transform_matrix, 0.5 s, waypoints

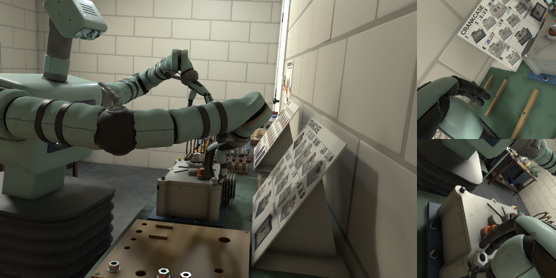R 528 -13 982, 0 0 -100, -78 63 0, 28, tips 12 19 104, 18 60 105, 3 60 105. L 365 360 1093, 1 0 -100, -98 19 -1, 66, tips 13 0 105, 20 -79 106, 5 -78 105. Camera 741 -872 1241, -26 95 -18, 96 28 6
right matrix: -0.629 -0.778 -0.002 0.528 -0.778 0.629 0.001 -0.013 0.000 0.002 -1.000 0.982; gripper: 0.028; thumb: 0.012 0.019 0.104; index: 0.018 0.060 0.105; middle: 0.003 0.060 0.105
left matrix: -0.194 -0.981 0.005 0.365 -0.981 0.194 -0.001 0.360 0.000 -0.005 -1.000 1.093; gripper: 0.066; thumb: 0.013 0.000 0.105; index: 0.020 -0.079 0.106; middle: 0.005 -0.078 0.105

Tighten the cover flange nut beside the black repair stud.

right matrix: -0.630 -0.776 -0.002 0.528 -0.776 0.630 -0.002 -0.012 0.003 0.000 -1.000 0.981; gripper: 0.013; thumb: 0.013 0.026 0.104; index: 0.018 0.050 0.106; middle: 0.003 0.051 0.106
left matrix: -0.194 -0.981 0.005 0.365 -0.981 0.194 -0.002 0.361 0.001 -0.005 -1.000 1.093; middle: 0.006 -0.079 0.105
